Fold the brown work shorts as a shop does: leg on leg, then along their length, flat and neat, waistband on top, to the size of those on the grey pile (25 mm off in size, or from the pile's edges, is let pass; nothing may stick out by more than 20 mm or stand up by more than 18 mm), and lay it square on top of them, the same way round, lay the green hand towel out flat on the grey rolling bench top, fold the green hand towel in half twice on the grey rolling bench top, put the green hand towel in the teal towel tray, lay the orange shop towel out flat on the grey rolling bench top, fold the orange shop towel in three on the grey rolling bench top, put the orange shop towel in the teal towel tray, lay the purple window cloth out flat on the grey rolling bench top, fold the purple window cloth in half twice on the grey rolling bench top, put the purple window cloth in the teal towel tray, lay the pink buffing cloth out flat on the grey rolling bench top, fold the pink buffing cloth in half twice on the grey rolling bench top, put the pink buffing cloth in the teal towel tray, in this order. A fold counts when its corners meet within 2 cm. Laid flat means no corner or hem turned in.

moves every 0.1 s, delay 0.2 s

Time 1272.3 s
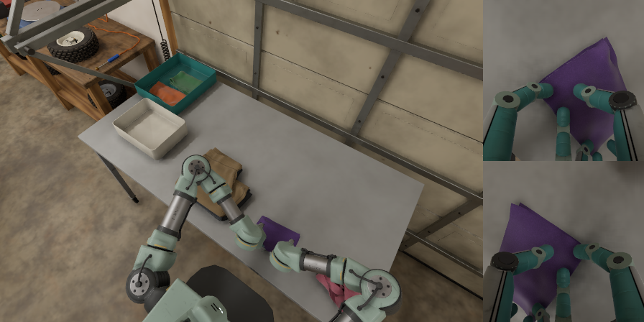C557 R546779323516594529454534418030t500477647i520511647m480511647e591693276 L517779339517594529546466582031t500523647i520488647m480488647e463695368

R497501497 L498503495
R498500497 L498502496
R498500498 L498502498
R499500498
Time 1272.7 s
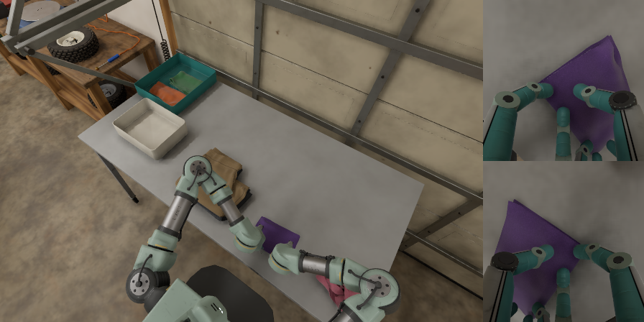C557 R545780322516594529454534418030t500477647i520511647m480511647e591694276 L517780338517594529546466582031t500523647i520488647m480488647e463696368

L499500499
hold
hold
R499494499 L499495499e500495498
R499490499 L499491499
